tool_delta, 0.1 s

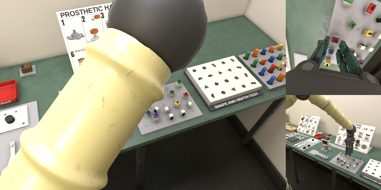R 60 686 603, 0 100 0, 36 0 -93, 31. Base. Camera 751, 2 78 62, 100 -2 0

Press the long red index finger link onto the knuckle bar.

R500501515500500500500 B500500500
